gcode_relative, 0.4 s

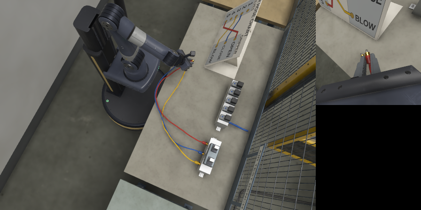R 370 110 938, 36 48 -80, 79 -61 -1, 14. Base. Camera 502 -540 2292, -14 24 -96, 91 41 -3

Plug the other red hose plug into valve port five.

G91 G1 X53.5 Y-94.2 Z3.4 A-0.1 B0.3 C-19.3 S0.4
